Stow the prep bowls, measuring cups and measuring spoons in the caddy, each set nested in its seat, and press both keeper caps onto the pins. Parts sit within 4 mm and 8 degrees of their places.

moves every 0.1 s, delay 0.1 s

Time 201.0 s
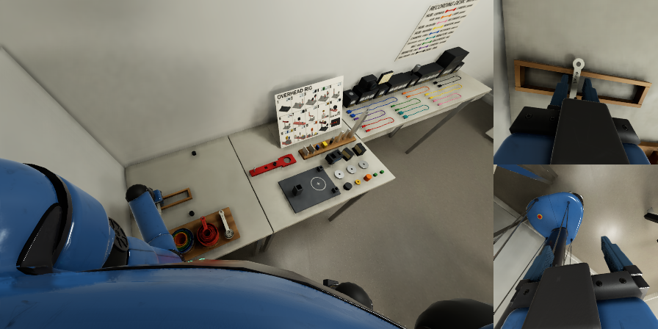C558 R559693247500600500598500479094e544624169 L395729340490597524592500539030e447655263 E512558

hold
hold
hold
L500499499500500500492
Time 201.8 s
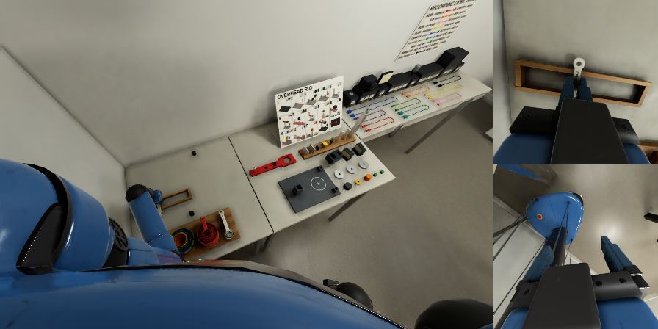C558 R559693247500600500598500479094e544624169 L395729339490597524592500539013e448655263 E512558

hold
L500500500500500500495
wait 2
L501496500
L502490500
L504481500
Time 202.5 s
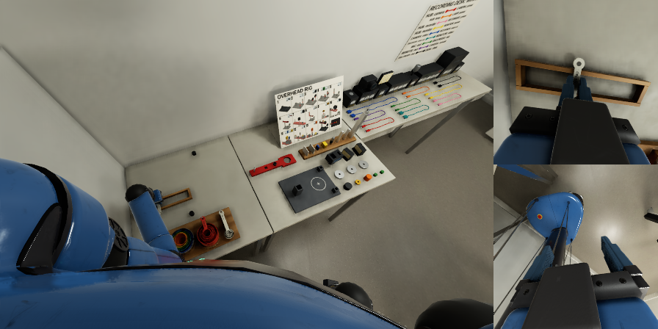C558 R559693247500600500598500479094e544624169 L395727339490597524592500539012e448655263 E512558

L508474501
L521472504
L535474506
L545480507
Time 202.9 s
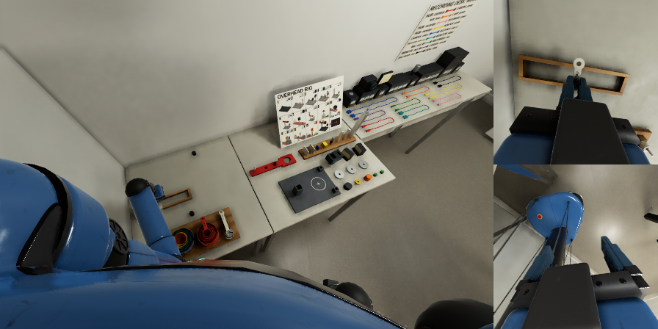C558 R559693247500600500598500479094e544624169 L402716341490597524592500539012e450655260 E512558

L550487507
L551492504
L552496499500500499500
L552498494
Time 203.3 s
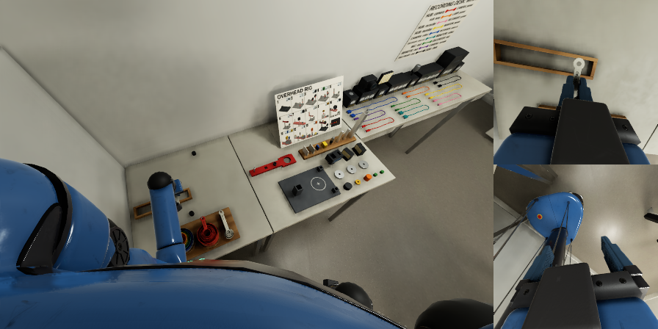C558 R559693247500600500598500479094e544624169 L424711343489597524592501539012e453655253 E512558

L551499491
L551499488
L550500484
L549501480
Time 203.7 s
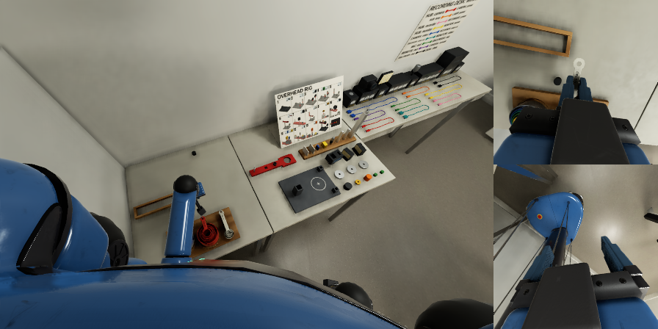C558 R559693247500600500598500479094e544624169 L447710338489597524592500539012e452654245 E512558

L547501476
L543502473
L539502471
L532503471
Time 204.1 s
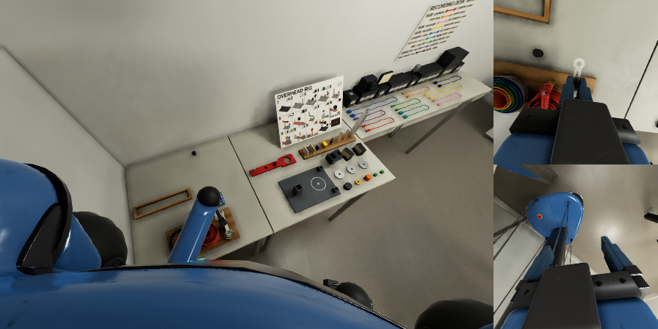C558 R559693247500600500598500479094e544624169 L466710327489597524592500539012e445653239 E512558

L525503474
L516504482
L508505490
L503504495
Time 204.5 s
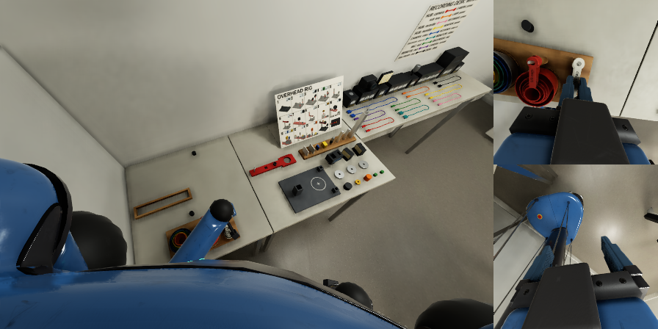C558 R559693247500600500598500479094e544624169 L476711318490597524592500539012e438651238 E512558

hold
hold
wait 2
L501505500500499500500
L501510499
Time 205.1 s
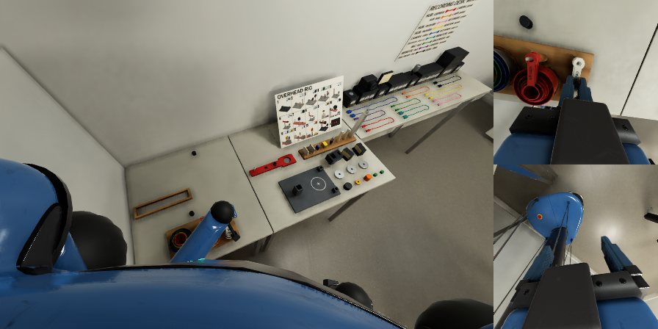C558 R559693247500600500598500479094e544624169 L476712317490597524592500539012e437651237 E512558

L501510499
L501508500
L500505500
hold
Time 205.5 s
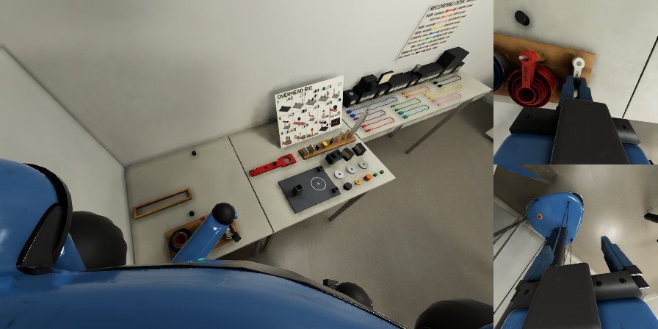C558 R559693247500600500598500479094e544624169 L477716317490597523592500540012e438651238 E512558

hold
hold
hold
L500501500
L500503499
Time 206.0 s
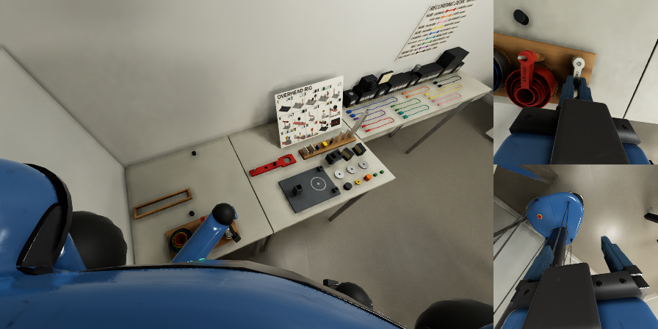C558 R559693247500600500598500479094e544624169 L477717317490597524592500540012e438651238 E512558

L500504499
L499504500500500500515
L499502500500500500509
hold
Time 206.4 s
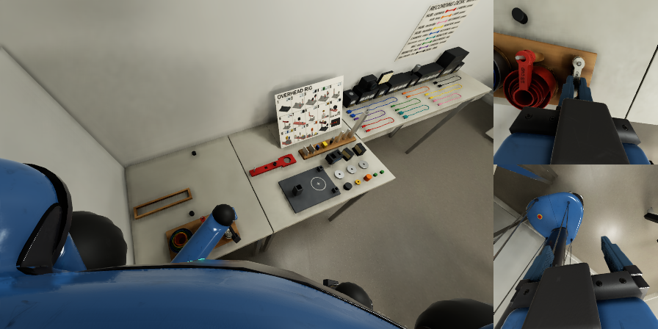C558 R559693247500600500598500479094e544624169 L476719317490597524592500540013e438651238 E512558

hold
hold
hold
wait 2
L500494500
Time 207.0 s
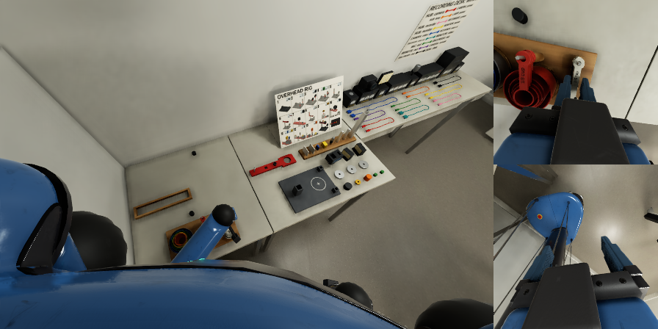C558 R559693247500600500598500479094e544624169 L476718317490597524592500540021e437651238 E512558

L499486500500500500519
L493476502500497500500
L485470504500494500500
L473473506500489501500
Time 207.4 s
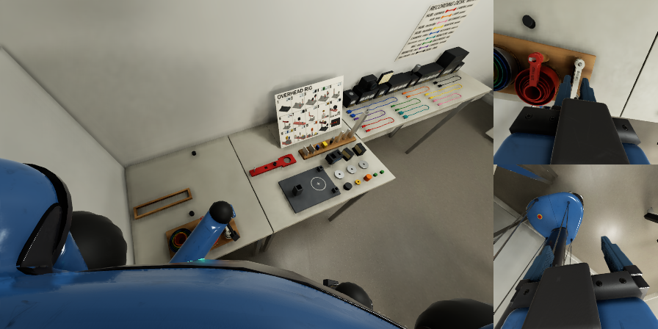C558 R559693247500600500598500479094e544624169 L474710317490597523591499542021e437651236 E512558

L464481508500484501500
L459490510501482502500
L456498512502482502500
L456506511502482502500
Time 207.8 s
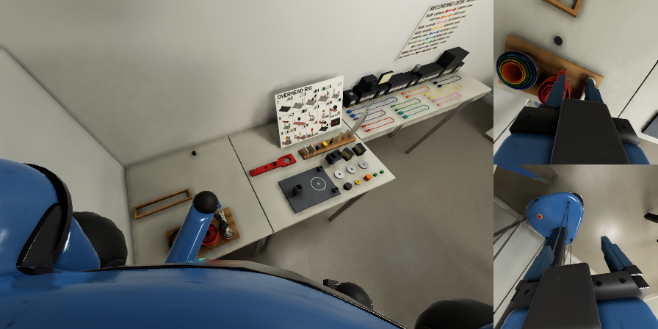C558 R559693247500600500598500479094e544624169 L458703321483596521578500562040e442651233 E512558

L459513509502483502500
L468519508502487502500
L478524506501491502500
L489521503501495501500
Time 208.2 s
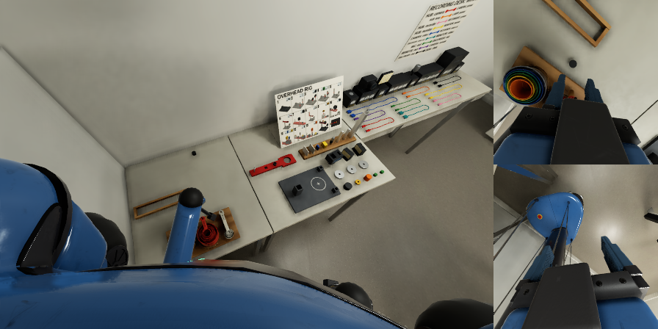C558 R559693247500600500598500479094e544624169 L442710325477596519562500578040e449651234 E512558

L497514501
L500507500
hold
hold
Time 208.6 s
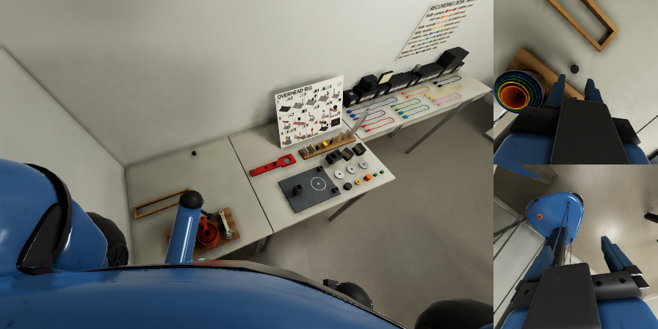C558 R559693247500600500598500479094e544624169 L441715325476595519560499580040e450652235 E512558

hold
hold
L497505501
L495511502
L492520505
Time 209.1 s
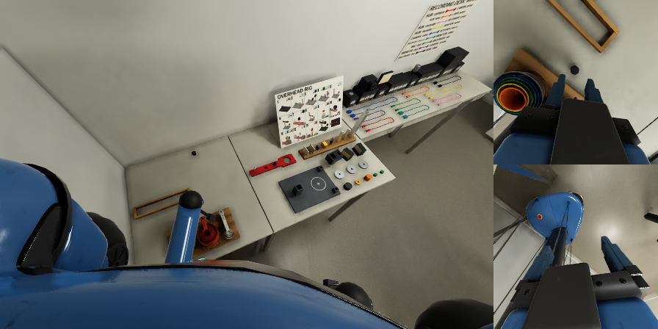C558 R559693247500600500598500479094e544624169 L440717325476595519560499580040e450652235 E512558

L490527507
L493526504
L497521502500500501500
L499515500
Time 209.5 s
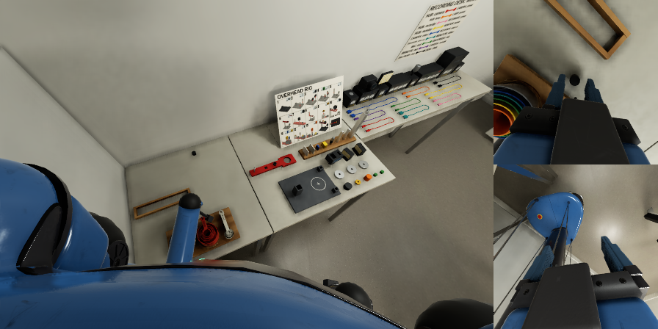C558 R559693247500600500598500479094e544624169 L437728327476595519560500580040e452653239 E512558

L501509499500500500500
L501504499
hold
hold
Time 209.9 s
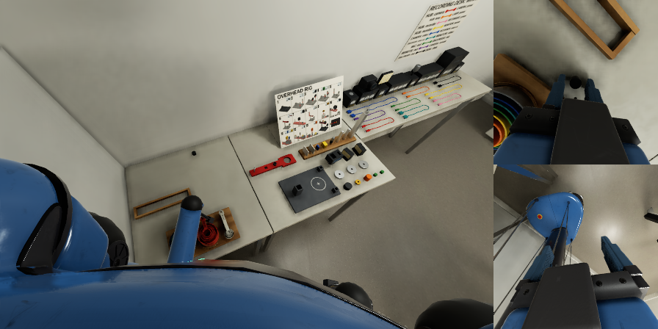C558 R559693247500600500598500479094e544624169 L437732327475595518560500580040e452653240 E512558

L500500500500500500460
hold
hold
hold
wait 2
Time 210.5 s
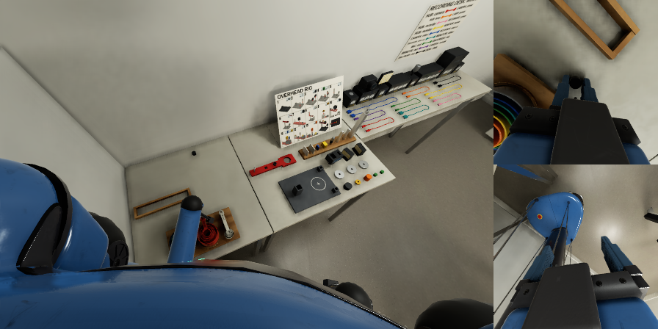C558 R559693247500600500598500479094e544624169 L437732327475595518560500580021e452653240 E512558

hold
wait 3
L500494500
L500488499
L500480499
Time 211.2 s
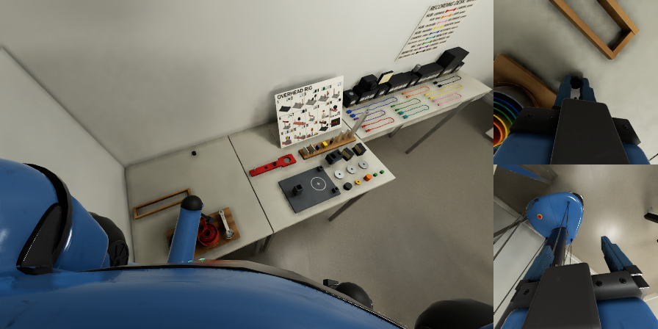C558 R559693247500600500598500479094e544624169 L437731327475595518560500580021e452653240 E512558

L501472499
L504462500
L510455501
L519456500
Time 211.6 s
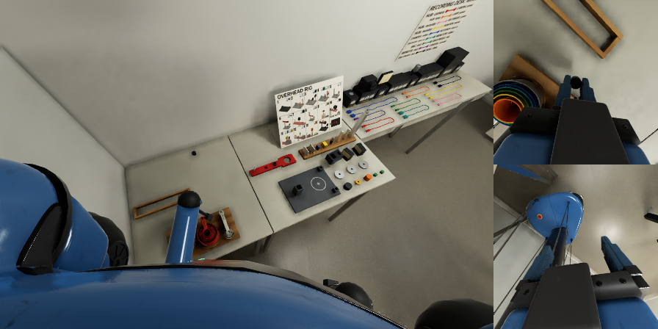C558 R559693247500600500598500479094e544624169 L437718327475595519560500580021e451652237 E512558

L528463498
L538476497
L546488496
L550500497
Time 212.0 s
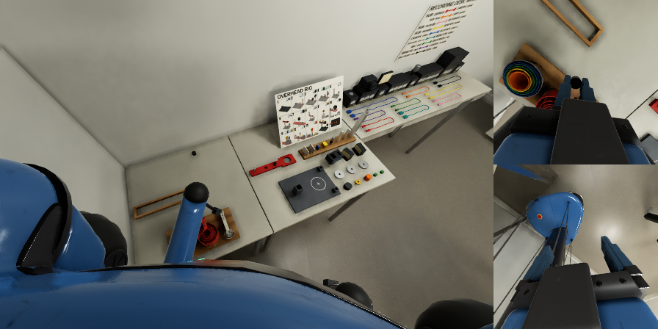C558 R559693247500600500598500479094e544624169 L449702326475595519560500580021e447652238 E512558

L550510499
L538519499
L524524498
L513520498
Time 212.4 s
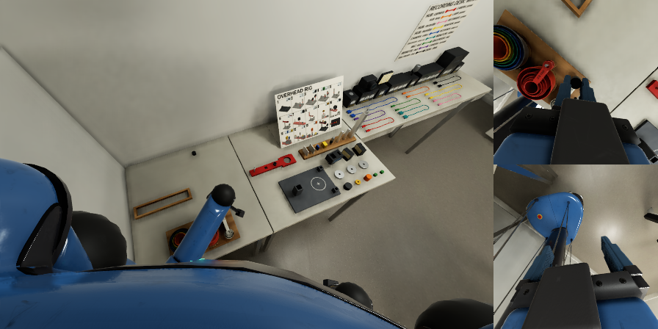C558 R559693247500600500598500479094e544624169 L469705325475595518560500580021e444654245 E512558

L505513498
L501507499
hold
hold
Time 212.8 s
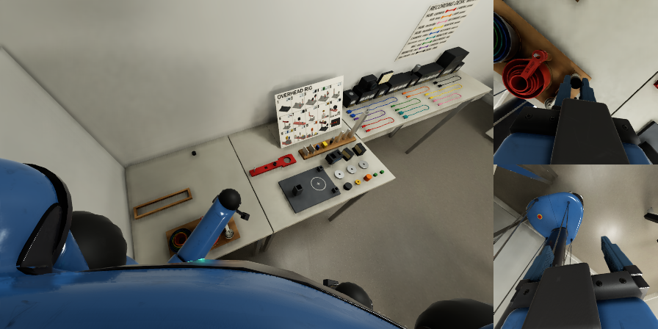C558 R559693247500600500598500479094e544624169 L473712325475595518560500580021e444654247 E512558

hold
hold
L501503500
L501507500
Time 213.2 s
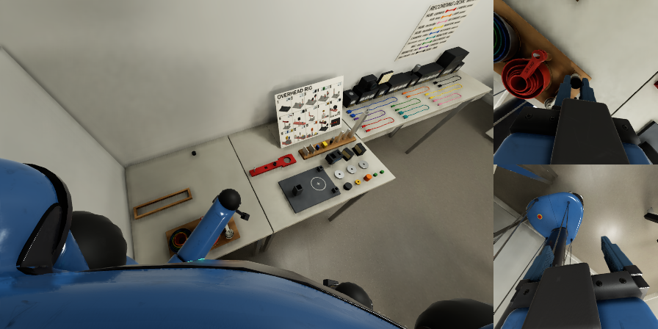C558 R559693247500600500598500479094e544624169 L473712325475595518560500580021e444654247 E512558

L500508500
L500507500
L500505500
hold
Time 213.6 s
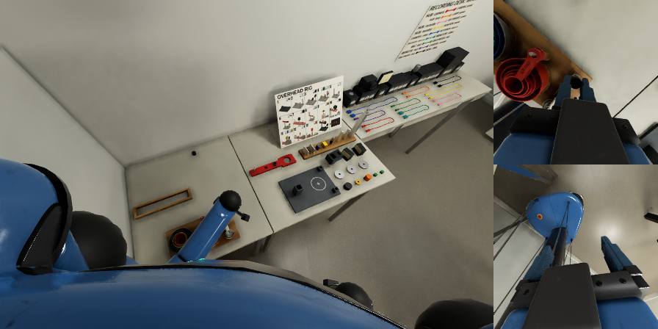C558 R559693247500600500598500479094e544624169 L473716325475595518560500580021e445654247 E512558

hold
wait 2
L500502500
L500506501
L500507501
